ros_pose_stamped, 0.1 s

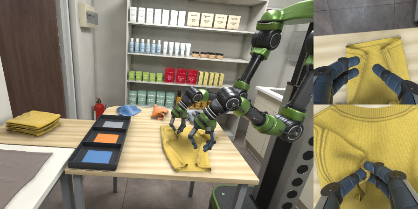R 597 -2 30, 0 0 -100, -99 -13 0, 0, tips 0 -6 146, 12 5 148, -12 6 147. L 540 287 111, 0 0 -100, 98 -19 0, 22, tips 0 21 145, 12 -19 147, -12 -19 146. Base. Camera 776 965 534, -5 -94 -34, -100 2 8
right_pose: {position: {x: 0.5975, y: -0.0020, z: 0.0296}, orientation: {x: 0.750, y: -0.661, z: 0.000, w: 0.000}}
right_gripper: {position: 0.0000}
right_thumb: {thumb_x: 0.0000, thumb_y: -0.0061, thumb_z: 0.1456}
right_index: {index_x: 0.0115, index_y: 0.0052, index_z: 0.1480}
right_middle: {middle_x: -0.0115, middle_y: 0.0061, middle_z: 0.1470}
left_pose: {position: {x: 0.5404, y: 0.2869, z: 0.1107}, orientation: {x: -0.771, y: -0.636, z: -0.001, w: 0.001}}
left_gripper: {position: 0.0224}
left_thumb: {thumb_x: 0.0000, thumb_y: 0.0205, thumb_z: 0.1452}
left_index: {index_x: 0.0115, index_y: -0.0187, index_z: 0.1465}
left_middle: {middle_x: -0.0115, middle_y: -0.0192, middle_z: 0.1462}
base: {forward: 0.0000, left: 0.0000, turn_left: 0.000}

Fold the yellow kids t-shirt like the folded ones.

right_pose: {position: {x: 0.5956, y: -0.0016, z: 0.0269}, orientation: {x: 0.750, y: -0.661, z: 0.000, w: 0.000}}
right_gripper: {position: 0.0004}
right_thumb: {thumb_x: 0.0000, thumb_y: 0.0196, thumb_z: 0.1302}
right_index: {index_x: 0.0115, index_y: -0.0183, index_z: 0.1352}
right_middle: {middle_x: -0.0115, middle_y: -0.0147, middle_z: 0.1361}
left_gripper: {position: 0.0221}
left_thumb: {thumb_x: 0.0000, thumb_y: 0.0203, thumb_z: 0.1451}
left_index: {index_x: 0.0115, index_y: -0.0184, index_z: 0.1465}
left_middle: {middle_x: -0.0115, middle_y: -0.0189, middle_z: 0.1461}
base: {forward: -0.0003, left: 0.0000, turn_left: 0.000}
